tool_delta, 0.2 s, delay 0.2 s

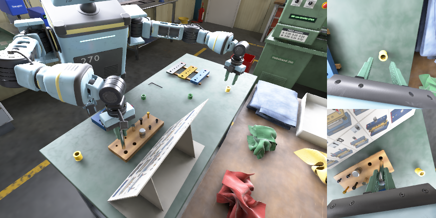R -140 529 436, 0 100 0, -77 0 -64, 15. L 446 582 937, 0 100 0, 64 0 -77, 46. Base. Camera 660, 3 67 74, 100 -4 0

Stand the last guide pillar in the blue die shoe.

R415501490500500500485 L500500500 B500500500
